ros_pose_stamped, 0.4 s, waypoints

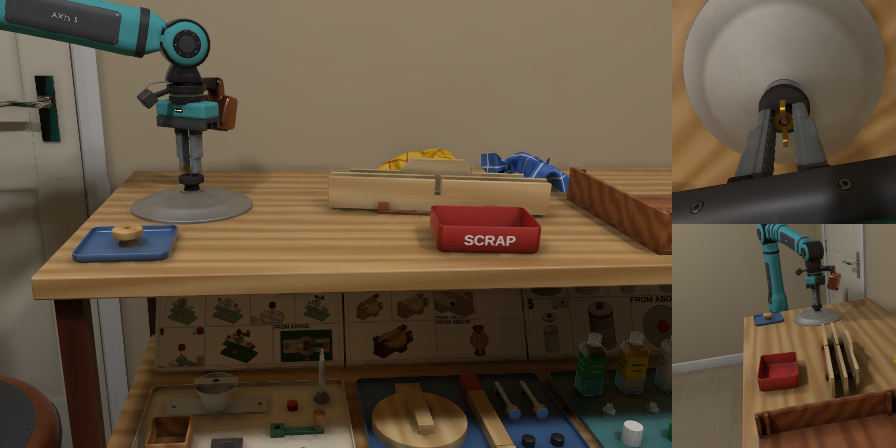R 545 211 80, 0 0 -100, -91 41 0, 17. Camera 885 -959 340, -5 95 -30, 100 6 1
pose: {position: {x: 0.5453, y: 0.2112, z: 0.0800}, orientation: {x: 0.544, y: -0.839, z: 0.000, w: 0.001}}
gripper: {position: 0.0166}

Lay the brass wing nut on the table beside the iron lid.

pose: {position: {x: 0.5455, y: 0.2112, z: 0.0818}, orientation: {x: 0.615, y: -0.789, z: 0.000, w: 0.001}}
gripper: {position: 0.0000}
